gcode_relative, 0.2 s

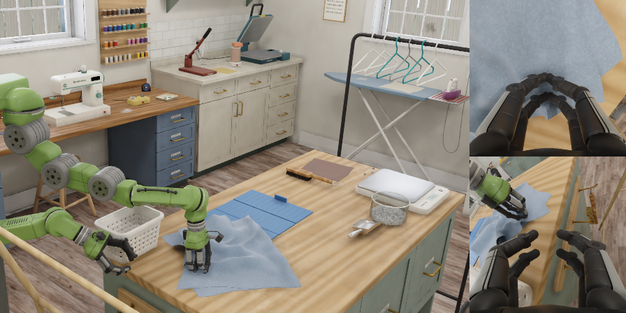R 534 246 974, 66 53 -53, 28 -83 -48, 28, tips 19 -22 146, 18 22 147, -18 22 147, -18 -22 147. L 664 441 920, 10 5 -99, 33 -94 -1, 0, tips 18 3 147, 18 -6 149, -18 -3 148, -18 6 147. Camera 1706 -711 1924, -58 73 -36, 77 64 5

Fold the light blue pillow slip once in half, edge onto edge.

T1 G91 G1 X0.0 Y0.0 Z0.0 A0.0 B0.0 C0.0 S28.3
T2 G91 G1 X-0.5 Y0.3 Z-0.2
